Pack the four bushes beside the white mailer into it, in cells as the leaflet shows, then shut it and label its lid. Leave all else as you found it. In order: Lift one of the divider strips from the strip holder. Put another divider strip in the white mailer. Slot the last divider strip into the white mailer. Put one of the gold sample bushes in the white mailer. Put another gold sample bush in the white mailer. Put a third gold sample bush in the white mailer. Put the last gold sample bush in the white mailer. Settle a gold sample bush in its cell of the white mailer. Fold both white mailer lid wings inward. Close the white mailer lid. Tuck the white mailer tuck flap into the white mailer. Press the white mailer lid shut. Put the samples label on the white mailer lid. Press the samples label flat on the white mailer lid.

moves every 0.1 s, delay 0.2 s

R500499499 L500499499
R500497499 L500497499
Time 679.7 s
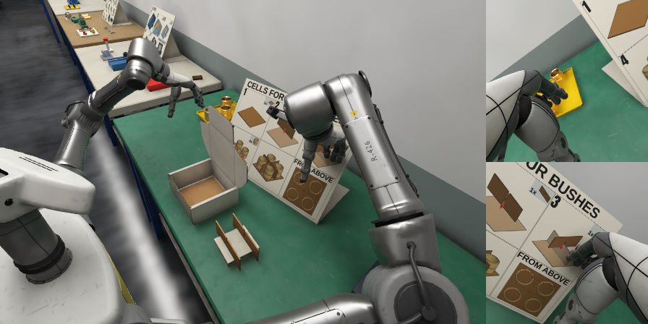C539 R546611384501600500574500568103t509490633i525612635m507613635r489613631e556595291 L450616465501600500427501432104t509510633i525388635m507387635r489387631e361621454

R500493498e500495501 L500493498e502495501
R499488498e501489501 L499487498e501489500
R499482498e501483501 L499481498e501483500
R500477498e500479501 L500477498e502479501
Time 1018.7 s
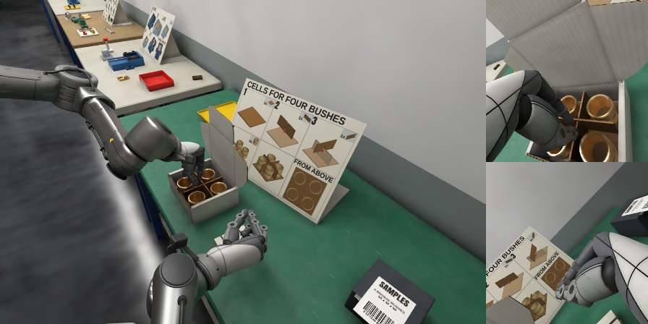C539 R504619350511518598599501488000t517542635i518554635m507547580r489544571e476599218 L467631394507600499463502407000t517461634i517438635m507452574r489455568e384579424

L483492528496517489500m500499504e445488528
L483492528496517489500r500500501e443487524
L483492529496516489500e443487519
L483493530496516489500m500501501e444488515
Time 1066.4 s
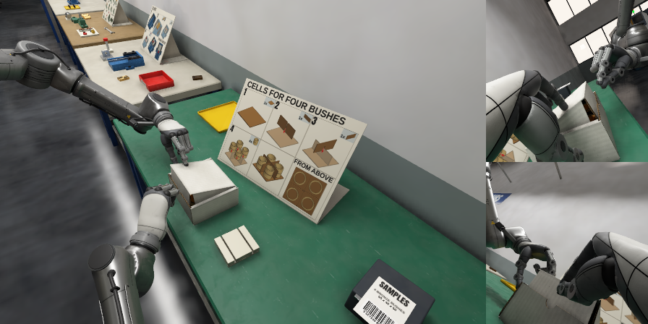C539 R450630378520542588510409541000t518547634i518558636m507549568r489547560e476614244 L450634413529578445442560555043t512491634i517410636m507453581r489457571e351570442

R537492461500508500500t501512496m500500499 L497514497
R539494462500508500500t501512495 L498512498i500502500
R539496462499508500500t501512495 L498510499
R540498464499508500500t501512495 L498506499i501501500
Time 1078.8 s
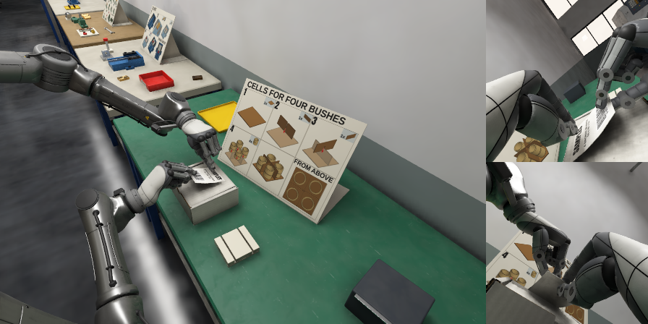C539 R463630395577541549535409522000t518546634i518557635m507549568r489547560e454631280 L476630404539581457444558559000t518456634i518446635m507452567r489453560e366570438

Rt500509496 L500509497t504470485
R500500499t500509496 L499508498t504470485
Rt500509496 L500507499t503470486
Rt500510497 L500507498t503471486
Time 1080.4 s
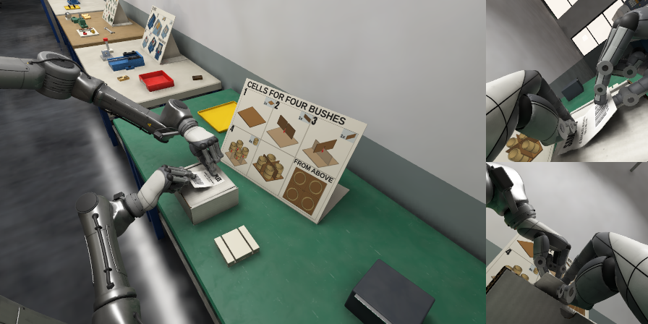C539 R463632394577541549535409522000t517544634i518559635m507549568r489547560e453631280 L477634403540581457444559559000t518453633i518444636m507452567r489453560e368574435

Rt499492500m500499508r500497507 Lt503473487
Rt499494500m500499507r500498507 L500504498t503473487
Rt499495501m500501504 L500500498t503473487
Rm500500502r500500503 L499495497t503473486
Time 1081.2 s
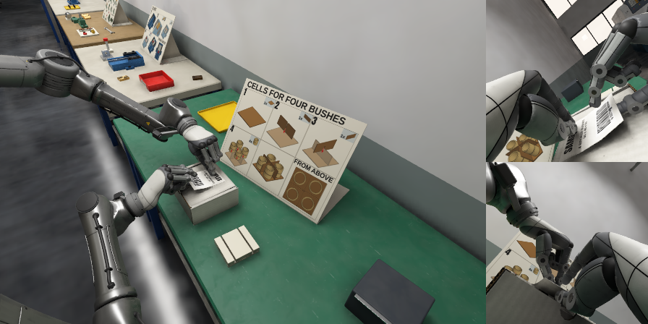C539 R463632394577541549535409522004t516536634i517565635m507547578r489543571e453631280 L476632402539581457444558559000t518454634i518445636m507452567r489453560e367573436

Rt499496501 L492506494t503471486
Rm500500501 L497508497t503471486
L500508499t503471486
L500506499t503472486
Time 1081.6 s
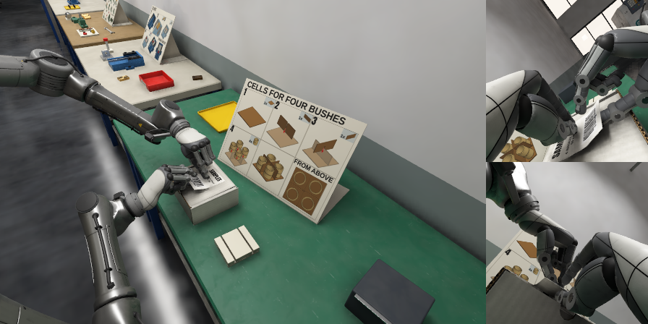C539 R463632394577541549535409522004t516535634i517565635m506547580r489543571e453631280 L471633399540581457444558559000t518454634i518445636m507452567r489453560e362574438

R499500498 L500505499t503472486
R498499497 Lt503472486
R496499496t500497501 Lt503473486
R493498495e501500499 Lt503473487
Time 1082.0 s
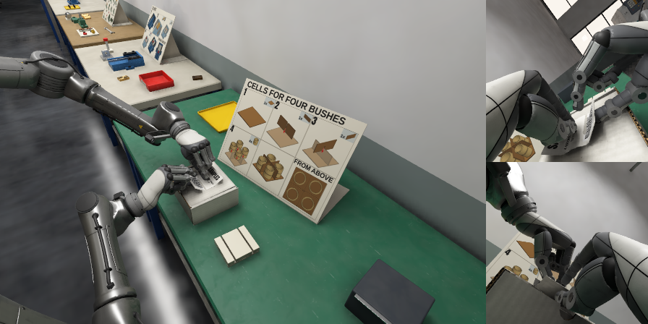C539 R463632394577541549535409522004t516535634i517565635m507547580r489543571e453631280 L471634399540581457444559559000t518453633i518444636m507452567r489453560e362575437

R491499493 Lt503473487
R489499492t500498500 Lt503474487
R487498490t500499500 Lt503474487
R486497490 Lt503474487
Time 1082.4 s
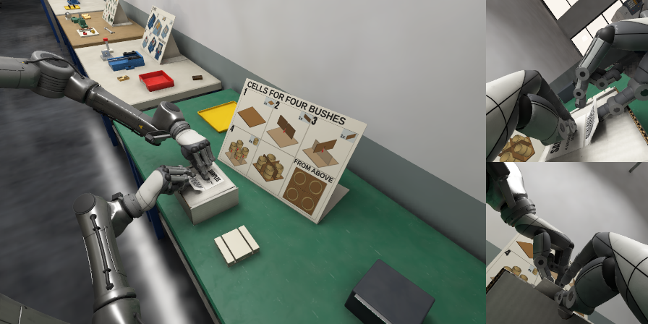C539 R462632393577541549535409522004t516535635i517565635m507547580r489543571e453631280 L471635399539581456444559559000t518452633i518443636m507452567r489453560e362575437

R486497491 Lt503474487
R487497492 Lt503474487
Rt500501499 Lt503474487
R494497496t501502499 Lt503474487
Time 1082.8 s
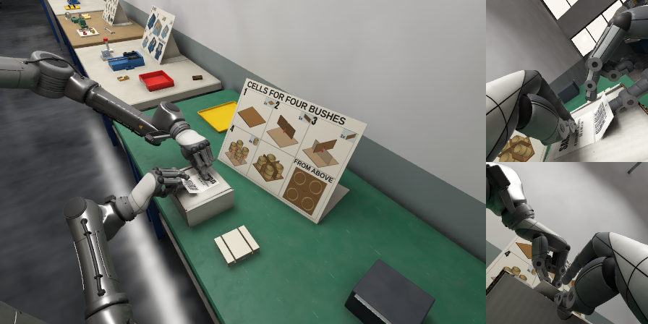C539 R458632390577541549535409522006t516533635i517565635m507547580r489543571e451632278 L471634399539581456444559559000t518452633i518443636m507452567r489453560e362575437

Rt501503498 Lt503474487
Rt501505498 Lt503474487
Rt501506498 Lt503474487
L501505499t503474487
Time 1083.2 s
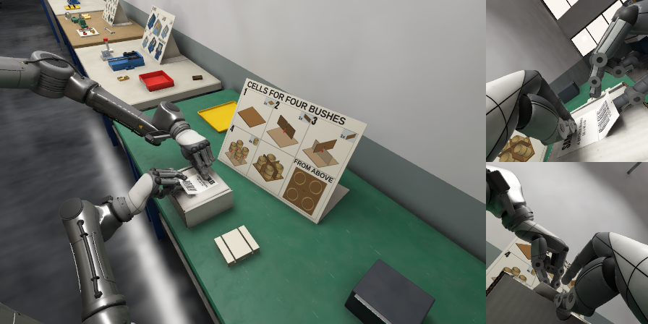C539 R457631390577541549535409522008t515532635i517565635m507547580r489543571e450632277 L471634399539581456444559559000t518452633i518443636m507452567r489453560e362575437

Rt501507498 L501506500t503474487
Rt502507498 L501507500t503474487
R497498499500499501500t502508498 L501508500t503474487
R498498499498499504500 L502508500t503475487
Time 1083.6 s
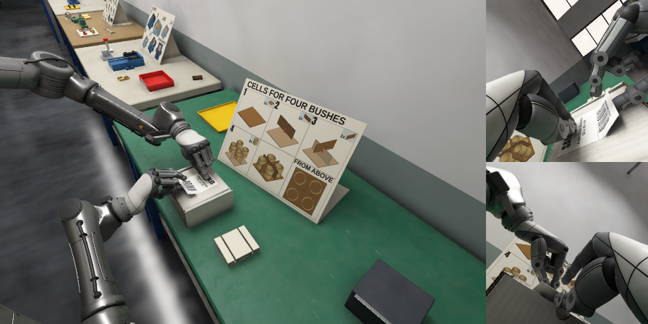C539 R456631389577541549535409522007t516533635i517565635m507547580r489543571e450632277 L471635399539581456444559559000t518451633i518443636m507452567r489453560e362575437

R498497499496500507500t502508498 Lt503475487
R498497499495500508500 Lt503476488
R497497499495500508500 Lt503476488
R496497498494500508500 Lt503476488
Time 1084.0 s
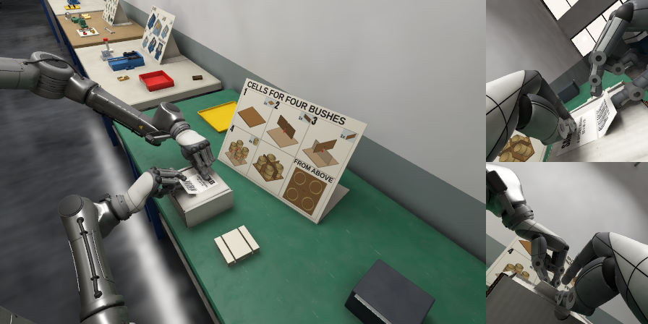C539 R456631389574548548540412525004t516536634i517565635m507547580r489543571e450632277 L471635399539581456444559559000t519450632i518442636m507452567r489453560e362575437

R496496498494500508500t500502500 Lt503476488
R498497498495499508500t499496501 Lt503476488
R499498498496499507500 Lt503476488
Rt499496501 L502507499t503476488
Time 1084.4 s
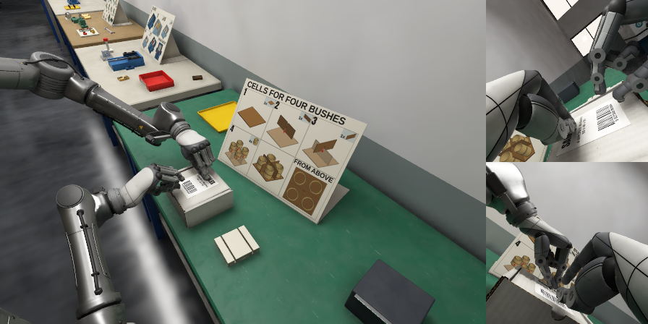C539 R454631389568559543550419532000t517540633i517565635m507547580r489543571e448633277 L471635399539581456444559559000t519450632i518442636m507452567r489453560e363575437

Lt503476488
R501499499 Lt503476488
Lt503476488
R500499498 L501506499t503476488
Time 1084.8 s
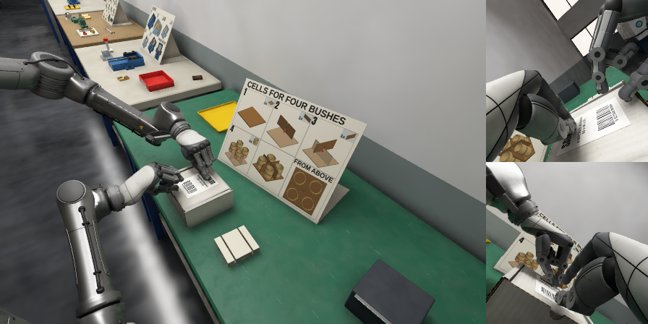C539 R454631388565563542553423535004t516536634i517565635m507547580r489543571e448633277 L471635399539581456444559559000t519450632i518442636m507452567r489453560e363575437

R494496494e499500500 L501499499501499500500t503476488
R488491488e496501497 L501493498501498500500t503476488
R492485481500501500500e498501490 L500491497t503475487
R499480474e504499484 L496491494t503473487
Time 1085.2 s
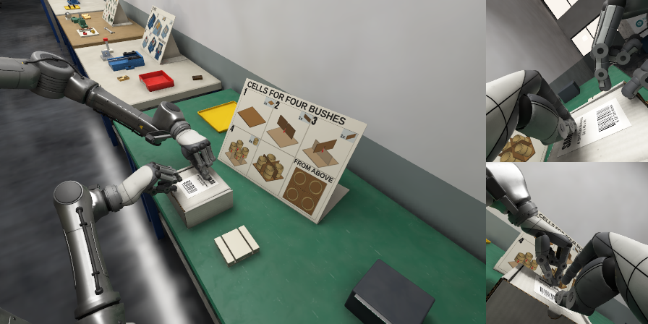C539 R453630387565564542553423535004t516536634i517565635m507547580r489543571e448633277 L471634399540581457444558558000t518452633i518443636m507452567r489453560e362575437

R507476468 L493494493t503473486
R513476467 L491497492t503473486
R514479472 L488501491t503473486
R511484479 L487504491t503473486
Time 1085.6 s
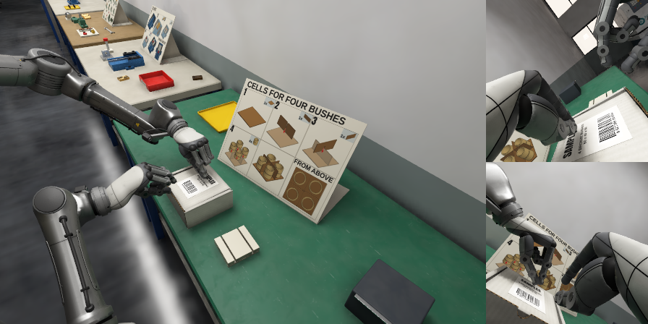C539 R453621376565564542554423535004t516536634i517565635m507547580r489543571e449633270 L470632397540581458443558558000t518453633i518444636m507452567r489453560e360573439

R505491488 L491507494t503473486
L496509497t503473486
L499507499t503473486
L500504500t503473487
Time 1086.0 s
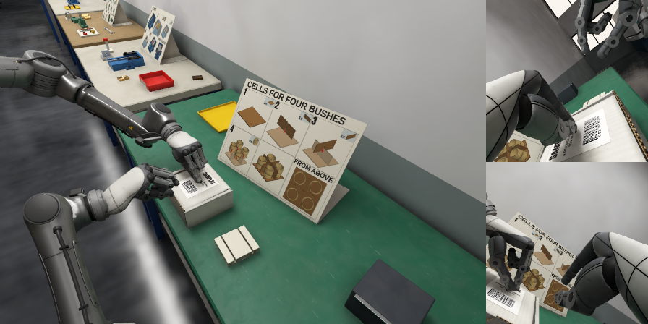C539 R457616369565564542554423535004t516536634i517565635m507547580r489543571e453631263 L466634395540581458443558558000t518453633i518444636m507452567r489453560e356575439

Lt503474487
Lt503474487
L500498499t503474487
L499493498t503474487
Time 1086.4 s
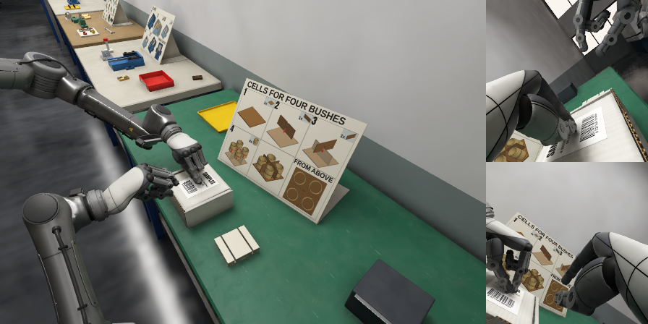C539 R457616369565564542554423534004t516536634i517565635m507547580r489543571e453631263 L466635395540581457443559558000t518452633i518443636m507452567r489453560e356576438

L493491494t503473487
L487491490t503473487
L483497488t503473486
L484502489t503472486
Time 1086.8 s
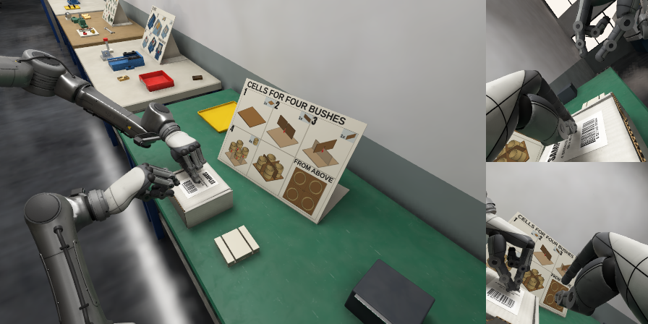C539 R457616369565564542554423534004t516536634i517565635m507547580r489543571e453631263 L464633393540581458443558558000t518453633i518444636m507452567r489453560e355574439

L490508492t503472486
L496510497t503472486
L499507499t503472486
L500504499t503473486
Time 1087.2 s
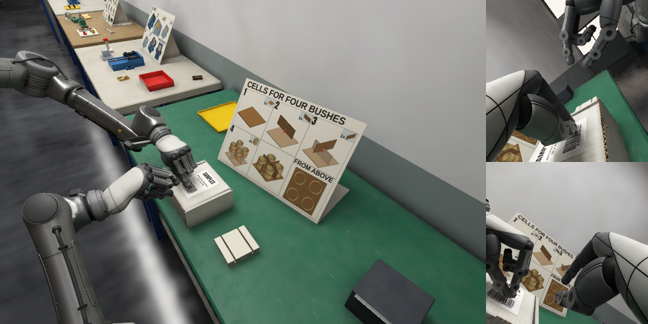C539 R457616369565564542554423534004t516536634i517565635m507547580r489543571e453631263 L459634390540581458443558558000t518453633i518444636m507452567r489453560e349576440

Lt503473487
Lt503474487
L500498498t503474487
L500493498t503474487
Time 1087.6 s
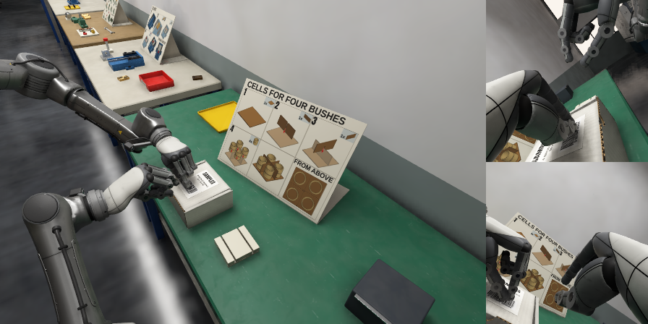C539 R457616369565564542553423534004t516536634i517565635m507547580r489543571e453631263 L459635390540581457443559558000t518452633i518443636m507452567r489453560e349577439

L499485499t503473487
L499481499t503473487
L499486499t503473486
Lt503473486
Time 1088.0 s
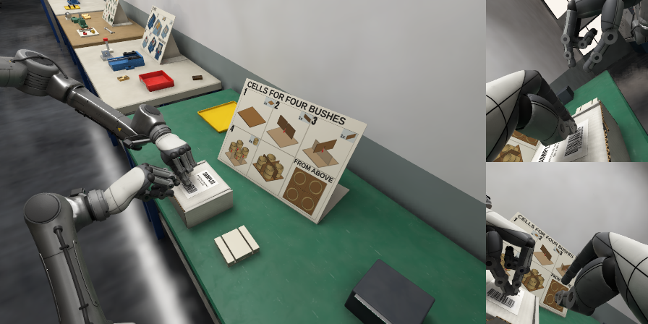C539 R457616369565564542554423534004t516536634i517565635m507547580r489543571e453631263 L459631390540581458443558558000t518453633i518444636m507452567r489453560e349575440

Lt503473486
Lt503473486
Lt503473487
Lt503473487
L500499498t503473487
L500499497t503473486
Lt503472486
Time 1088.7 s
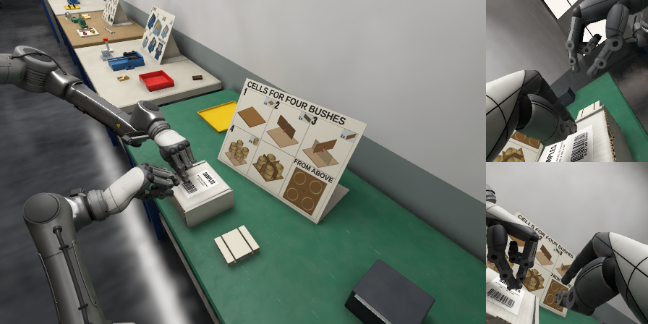C539 R457616369565564542554423534004t516536634i517565635m507547580r489543571e453631263 L459629390540581458443558558000t518453633i518444636m507452567r489453560e349573441

Lt503472486
Lt503473486
Lt503473486
Rt499496500i499505500 L495495503t502477489i505527486m500500501r500501501
Rt499493500i499508501 L487488511t499498498i502507496m500501506r500502504
Rt498490500i499511501 L478480519t496519501i498480501m500501510r500501506
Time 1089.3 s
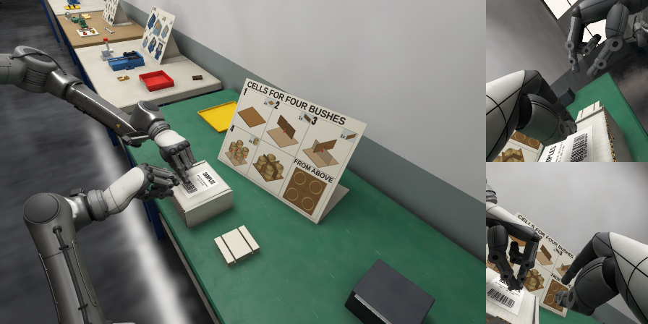C539 R457616369565564542554423534004t516536634i517565635m507547580r489543571e453631263 L459629389540581458443558558000t518453633i518444636m507452567r489453560e349573441

Rt499490500i500511500 L470474525t496526501i498472500m500499508r500503508
Rt498489500i500511500 L466470529t496525501m500500507r500502507
Ri500508500 L465470530m500500502
L469473527m500501503
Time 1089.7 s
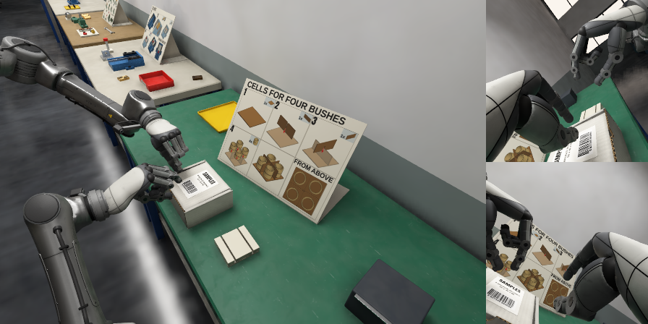C539 R457616369565564542554423534019t514526634i516575636m507547580r489543571e453631263 L451622397540581458443558558011t515468634i517429636m507453576r489455567e340566445

L475478522
L483484514
L492492506
hold
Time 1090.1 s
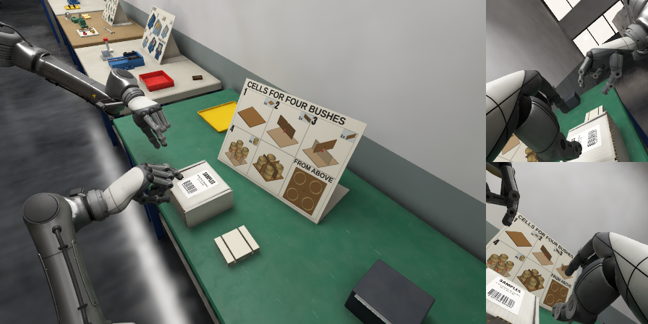C539 R457616369565564542553423534030t513518634i516583636m507547580r489543571e453631263 L438611408541581458443558558031t513482634i516416636m507453580r489457571e327555447

hold
hold
hold
hold
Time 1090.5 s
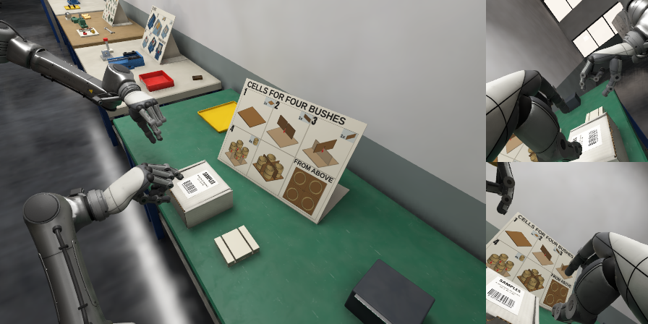C539 R457616369565564542554423534030t513518634i516583636m507547580r489543571e453631263 L436609410540581458443558558031t513482634i516416636m507453581r489457571e325553447

hold
hold
hold
hold
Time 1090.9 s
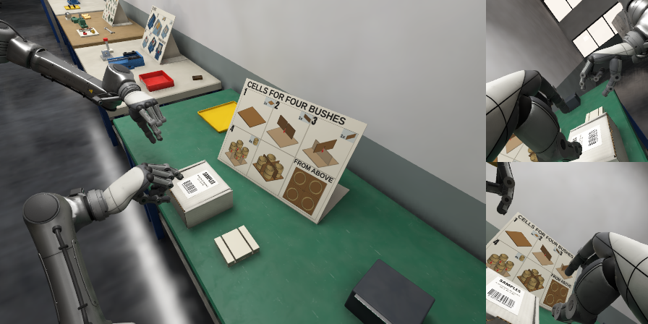C539 R457616369565564542553423534030t513518634i516583636m507547580r489543571e453631263 L436609410540581458443558558031t513482634i516416636m507453581r489457571e325553447

hold
hold
hold
hold
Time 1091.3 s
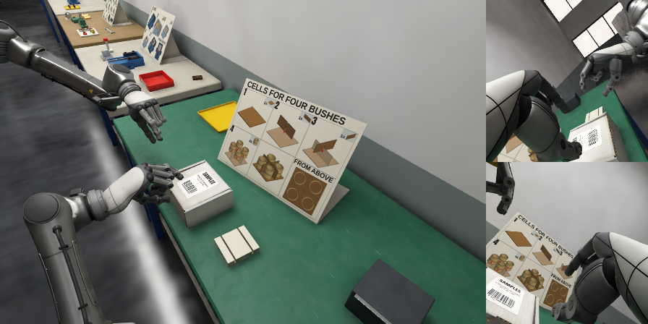C539 R457616369565564542554423534030t513518634i516583636m507547580r489543571e453631263 L436609410540581458443558558031t513482634i516416636m507453581r489457571e325553447

done
